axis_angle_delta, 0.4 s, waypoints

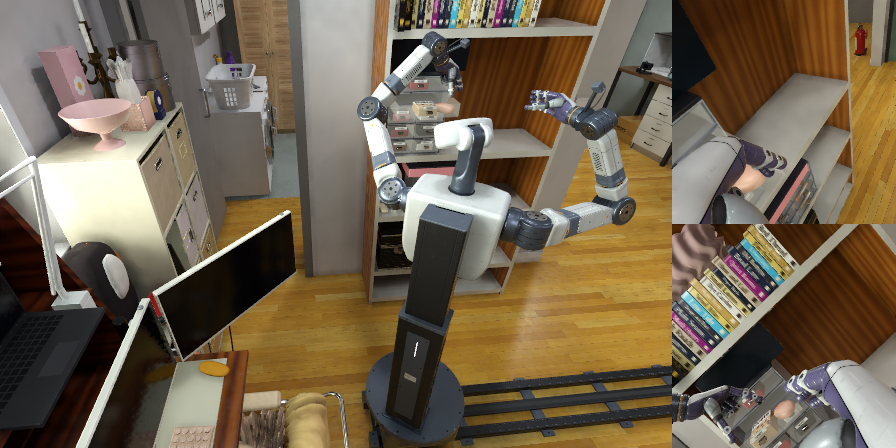R 376 -111 746, 4 100 -8, 99 -3 12, 96, tips 15 -12 123, 21 106 124, 4 106 125, -13 107 122, -28 104 102. L 534 174 699, -2 -34 -94, -100 2 2, 96, tips 15 12 123, 24 -103 125, 6 -105 126, -10 -41 66, -21 -39 60. Base. Camera -1012 -152 1118, 71 40 -58, 49 -87 0

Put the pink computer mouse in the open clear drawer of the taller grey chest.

right position: 0.0 0.0 0.0
left position: -0.4 -0.1 0.0; rotation: -0.44 0.79 -0.44 0.3; thumb: 0.0 0.1 0.0; index: 0.0 -0.3 -0.1; middle: 0.0 -0.1 0.0; little: 0.0 0.0 0.0
base: 0.0 0.0 0.0
